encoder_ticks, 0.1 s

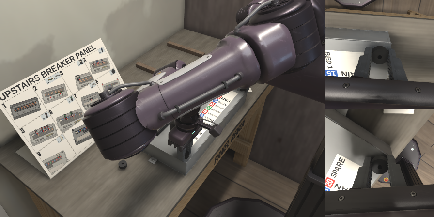R joints 71 63 -112 129 -63 -31 -158, 265 -221 900, 0 0 -100, -78 -62 0, 24. L joints 61 59 -100 129 -70 -34 154, 266 196 902, 1 0 -100, 2 100 0, 24. Torso joints 852. Base. Camera -24 693 1572, 45 -61 -65, -81 -59 -1
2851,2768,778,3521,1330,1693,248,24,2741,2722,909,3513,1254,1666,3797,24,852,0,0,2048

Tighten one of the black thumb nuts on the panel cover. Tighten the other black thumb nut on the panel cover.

2847,2770,780,3524,1327,1691,523,0,2757,2723,894,3516,1260,1673,3532,0,851,0,0,2048
